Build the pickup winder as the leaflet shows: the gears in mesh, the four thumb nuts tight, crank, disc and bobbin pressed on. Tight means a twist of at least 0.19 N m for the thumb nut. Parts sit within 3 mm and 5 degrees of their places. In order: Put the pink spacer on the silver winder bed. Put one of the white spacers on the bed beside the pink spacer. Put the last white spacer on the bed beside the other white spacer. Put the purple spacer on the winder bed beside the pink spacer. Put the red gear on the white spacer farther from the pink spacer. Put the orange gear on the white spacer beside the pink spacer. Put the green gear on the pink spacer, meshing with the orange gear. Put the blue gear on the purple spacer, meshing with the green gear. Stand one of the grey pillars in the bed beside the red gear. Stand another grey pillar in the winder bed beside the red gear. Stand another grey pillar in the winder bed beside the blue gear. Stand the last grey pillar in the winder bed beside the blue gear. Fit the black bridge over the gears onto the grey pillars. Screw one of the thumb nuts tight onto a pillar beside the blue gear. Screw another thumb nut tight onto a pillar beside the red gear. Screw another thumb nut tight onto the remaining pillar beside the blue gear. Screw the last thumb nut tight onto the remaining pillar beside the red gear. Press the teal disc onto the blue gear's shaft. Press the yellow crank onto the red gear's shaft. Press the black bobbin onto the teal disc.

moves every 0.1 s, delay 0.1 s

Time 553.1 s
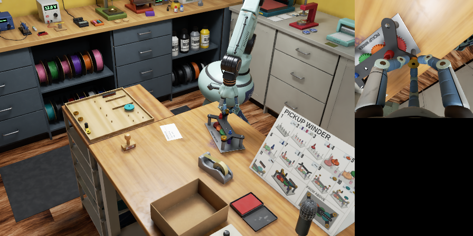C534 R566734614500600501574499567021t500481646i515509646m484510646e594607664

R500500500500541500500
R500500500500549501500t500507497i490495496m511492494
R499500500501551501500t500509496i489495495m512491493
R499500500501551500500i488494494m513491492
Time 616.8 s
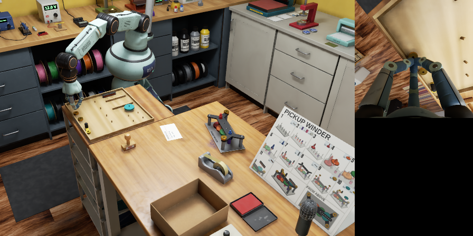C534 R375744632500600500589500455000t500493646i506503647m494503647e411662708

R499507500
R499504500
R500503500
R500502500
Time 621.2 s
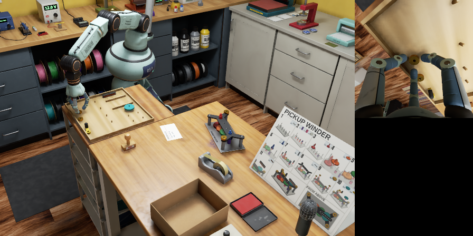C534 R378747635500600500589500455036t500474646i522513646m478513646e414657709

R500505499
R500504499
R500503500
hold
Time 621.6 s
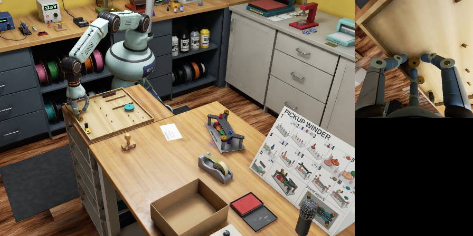C534 R379749634500600500589500455036t500474646i522513646m478513646e414658709

R500501500
hold
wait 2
Rt500505500i492495500m509495500
hold
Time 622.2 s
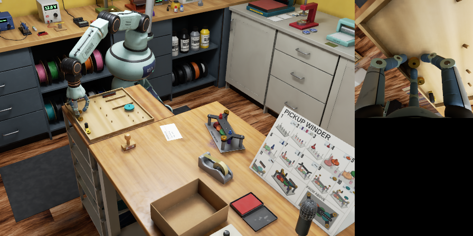C534 R379750634500600500589500455035t500475646i522513646m478513646e414658709

Rt500505500i496497500m504497500
Rt500505500i496498500m503498500
Rt500505500i499500500m500500499
Rt500503498i494497497m506497497
Rt500506496i489494494m511494494
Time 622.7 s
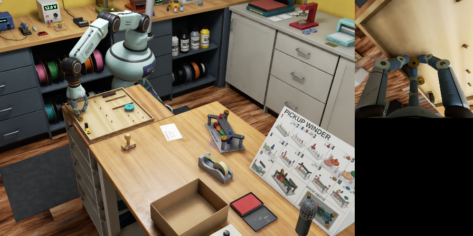C534 R379749634500600500589500455023t500481647i517510647m483510647e414658709

Rt500509495i485491492m516491492
Rm514492493
Ri486493493
hold
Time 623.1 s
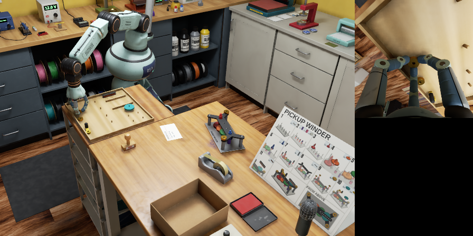C534 R379750634500600500589500455020t500481646i516508646m485508646e414658709

hold
R500498500
R500495500
R500493500
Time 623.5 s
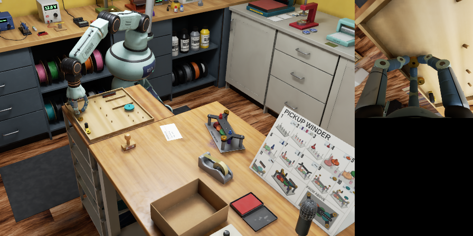C534 R379749634500600500589500455020t500481646i516508646m485508646e414658709

R500492500
R500491500
R500491500
R500494500
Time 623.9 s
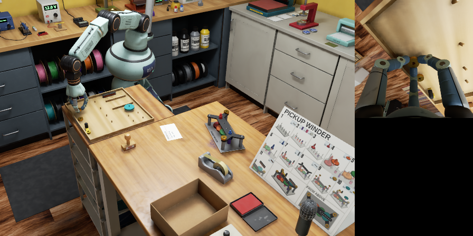C534 R379745634500600500589500455020t500481646i516508646m485508646e414656709

hold
hold
hold
hold
R504486503501496500500
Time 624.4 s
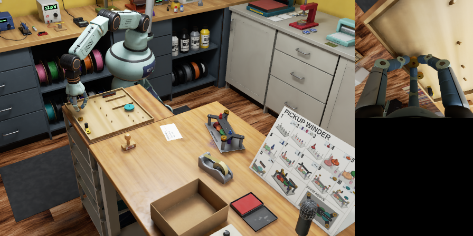C534 R379744634500600500589500455020t500481646i516508646m485508646e414656710

R508472505501492499500
R511466505500491499500
R511470506500490499500
R514480506500487499500
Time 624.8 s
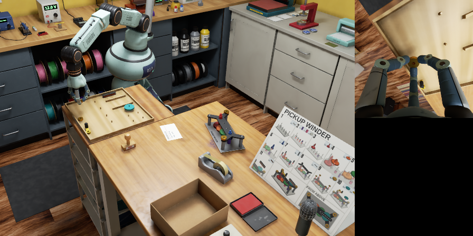C534 R382733636501600500594499465020t500481646i515508646m485508646e416649712

R518489506500484499500
R519494506501482500500
R519494506501482500500
R518494505500483500500
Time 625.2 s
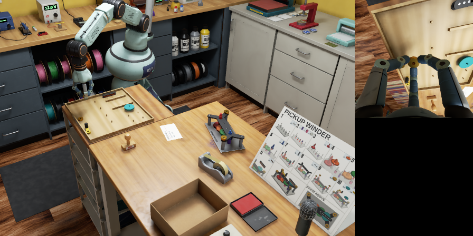C534 R390728639502600501600498491020t500481646i515508646m485508646e422639715

R519494505500482500500
R520494506500482500500
R519494506500482500500
R518495506501482500500
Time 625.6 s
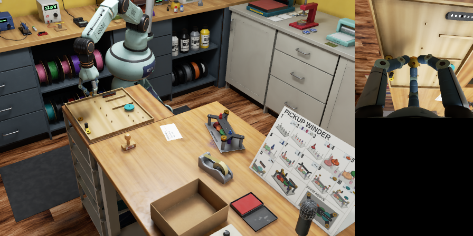C534 R399726642501600501598499518020t500481646i515508646m485508646e428633717

R518495506501482500500
R518494506500483499500
R519495507500483499500
R519495507500482500500
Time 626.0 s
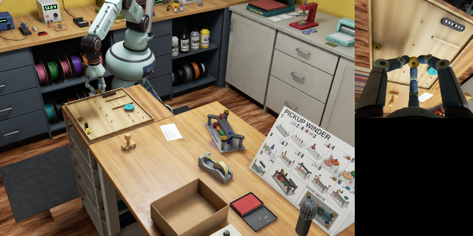C534 R406724644501600501591498541020t500481646i515508646m485508646e431630719

R519494507500482500500
R519494507500483500500i487492493m513494494
R518494506500483500500
R518495506501482500500
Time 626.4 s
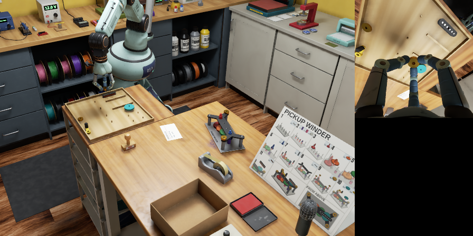C534 R415721648501600501575499566020t500481646i516508646m485509646e438624723

R518495506501483500500
R515496505500486500500
R510497504500491499500
R505498502500495499500
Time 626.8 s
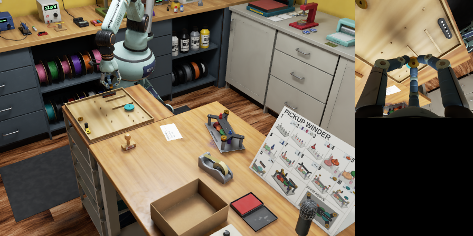C534 R421719650500600502560498580020t500481646i516508646m485509646e441621726

hold
hold
hold
R500500500 B501504500
B501511500
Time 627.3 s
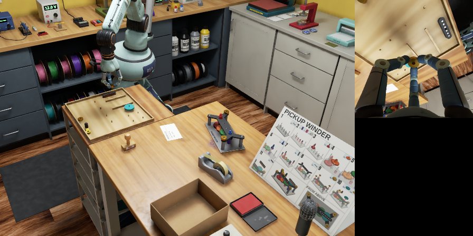C534 R422719650501600502558498581020t500481646i516508646m485509646e441621726

B502519500
B503525500
B504529500
B505532500
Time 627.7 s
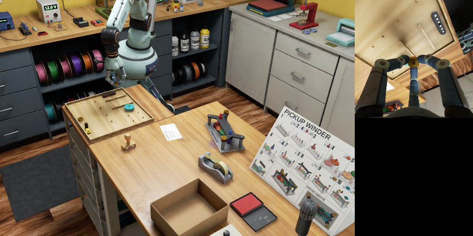C534 R427719657501600502559498581020t500481646i516508646m485509646e445621732

Ri486494493m512492494 B505533500
B504531500
B503527500
B503522500
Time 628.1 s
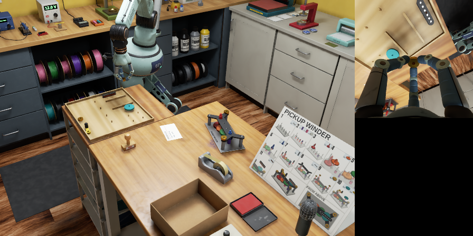C534 R436719670501600502559498581020t500481646i515509646m484508646e455621745

B502516500
B501508500
B502502500
B508501500
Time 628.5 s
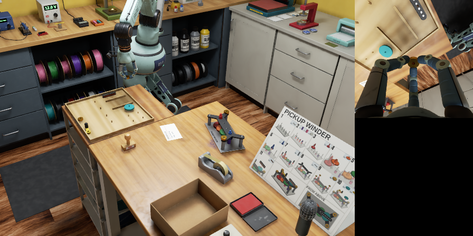C534 R439719673501600502559498581020t500481646i515509646m484508646e458621749

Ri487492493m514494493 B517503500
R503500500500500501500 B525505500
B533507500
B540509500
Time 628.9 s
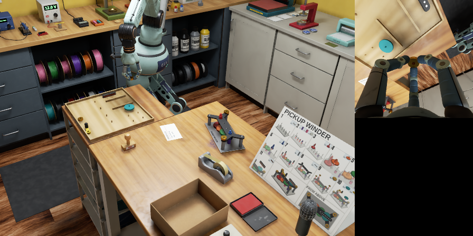C534 R446719670500600502559498581020t500481646i515508646m485509646e464621747

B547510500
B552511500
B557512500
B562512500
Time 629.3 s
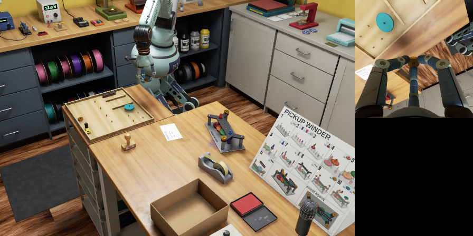C534 R467719664500600502559498581020t500481646i515508646m485509646e483621741

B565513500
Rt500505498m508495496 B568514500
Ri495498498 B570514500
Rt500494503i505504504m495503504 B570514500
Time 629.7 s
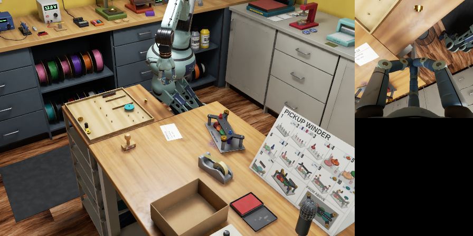C534 R494719655500600502559498581000t500489642i506502641m494503642e511621732

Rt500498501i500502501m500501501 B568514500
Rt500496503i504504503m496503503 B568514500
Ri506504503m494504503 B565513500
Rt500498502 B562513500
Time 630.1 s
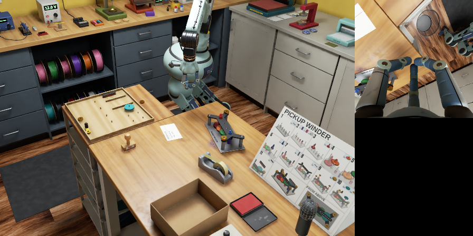C534 R524719646500600502559498581007t500485645i509505644m491505644e540621723

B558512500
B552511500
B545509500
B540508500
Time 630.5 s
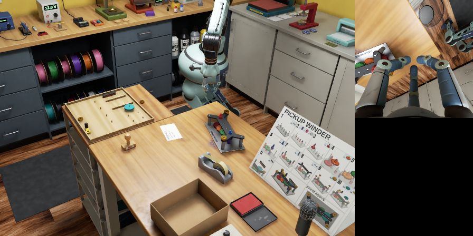C534 R550719638500600502559498581016t500484646i514508646m486508647e569621714

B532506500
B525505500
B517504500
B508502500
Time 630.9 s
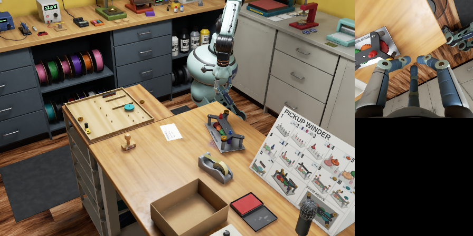C534 R561720634500600502559498581016t500484646i514508646m486508647e580621710

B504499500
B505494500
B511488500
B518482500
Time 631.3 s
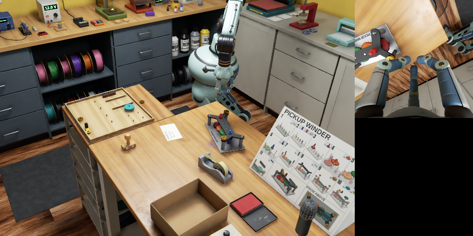C534 R561719632500600502559499581016t500484646i514508646m486508647e582621707

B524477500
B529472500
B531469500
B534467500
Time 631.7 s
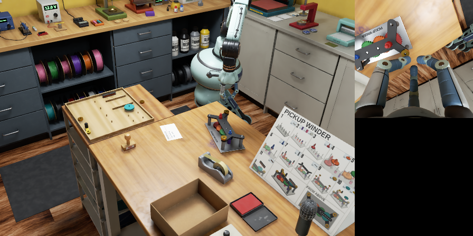C534 R566719618500600502559499581016t500484646i514508646m486508647e585621696

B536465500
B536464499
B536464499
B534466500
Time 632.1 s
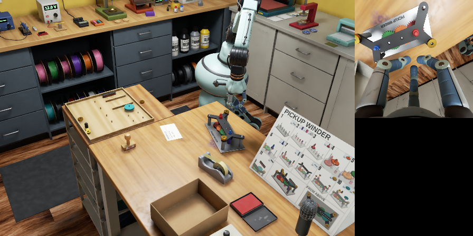C534 R572720594500600502559498581016t500484646i514508646m486508647e592621670

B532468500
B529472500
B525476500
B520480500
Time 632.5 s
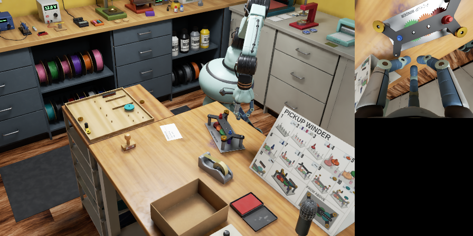C534 R577720579500600502559498581016t500484646i514508646m486508647e596621656

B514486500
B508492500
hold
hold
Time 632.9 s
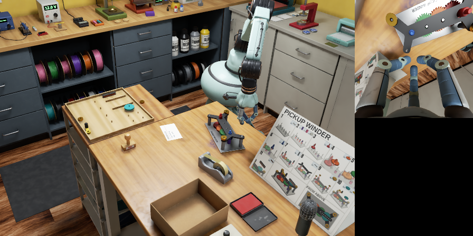C534 R579720571500600502559498581016t500484646i514508646m486508647e599621647

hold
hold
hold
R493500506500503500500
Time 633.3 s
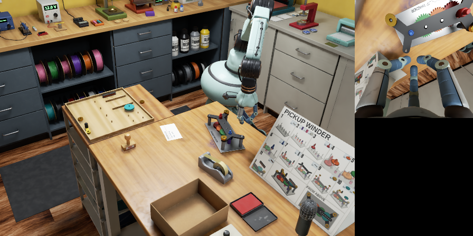C534 R579719572500600502559498581016t500484646i514508646m486508647e599621648

R485501513500506500500t500499500m499500500
R474501521500509500500
R466501527500512500500t500498500i501501500m499501500
R461501532500514500500t500499500m499501500
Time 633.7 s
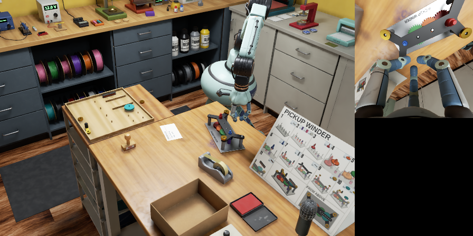C534 R568720580501600502569498572017t500483646i514508646m485508647e595617652

R461501532500514500500t500499500i502501500m499501500
R462501531500514500500
R463501531501514501500t500499500m499501500
R464501531501514501500t500499500i501501500
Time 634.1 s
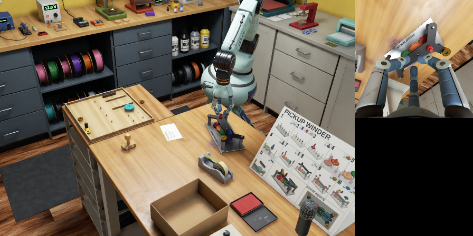C534 R552720594501600501583498556020t500482646i516509646m485509647e588613658

R463501531501514500500t500498500i501501500m498501500
R463501530500513500500
R462501531500513501500i501501500
R462501530501514501500t500499500
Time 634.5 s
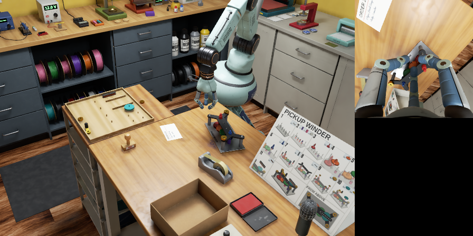C534 R535721607501600501592498538023t500480646i517510646m483510647e581611663

R461502530501514500500t500499500i502501500m499500500
R461502530500514500500
R463501530500513501500t500499500m499501500
R462500532501514501500t500499500m499501500
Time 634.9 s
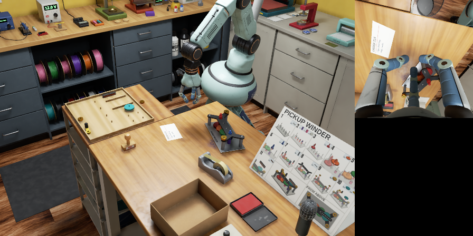C534 R520721618502600501598498520026t500479646i518511646m482510647e574611666

R460501534501514500500t500498500i501500500m499501500
R461502532500514500500
R462503531500514501500i501501500m498501500
R462502531501514501500t500499500i501501500
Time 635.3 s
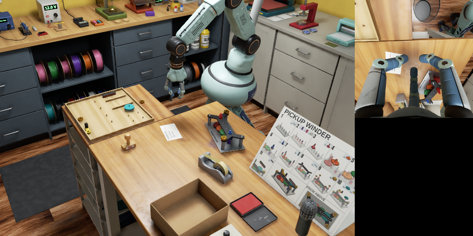C534 R503722632502600500600498499028t500477646i519511646m481511647e565612671

R463501531501514500500t500499500i501501500
R462501531500514500500
R462500531500514501500t500499500i501501500m499500500
R462500531501514501500t500499500
